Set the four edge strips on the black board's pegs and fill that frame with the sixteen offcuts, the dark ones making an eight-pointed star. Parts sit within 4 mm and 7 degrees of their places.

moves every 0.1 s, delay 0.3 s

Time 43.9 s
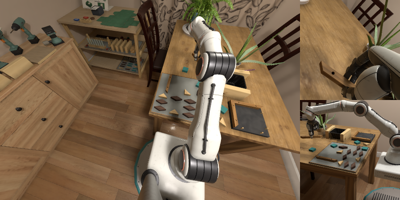C558 R602637439500600501596499527016t522548676i533585678m509585678r486560580l469560572e556562322

R481485450499503501500
R490488446498503501500
R498490444498503500500
R508493445498504500500
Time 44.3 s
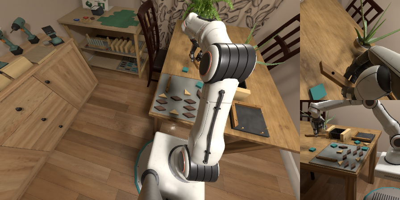C558 R587627420501600502598499522015t522548676i533585678m509585678r486561579l469560572e550546307

R515496446498504501500
R523499448498505501500
R529500451498505500500
R534501453498506500500
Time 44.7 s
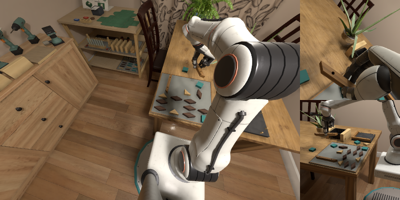C558 R587623397501600501599499517015t522548676i533585678m509585678r486561579l469560572e548534288

R536502455498506500500
R539502456499506500500
R538500459499506499500
R538500460499506499500
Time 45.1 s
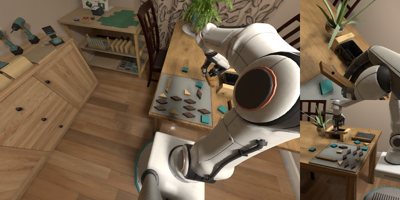C558 R600624376500600501600500509015t522548676i533585678m509585678r486561579l469560572e549529272

R539501460499506499500
R539501460499506499500
R539502460499505499500
R538503462499504499500
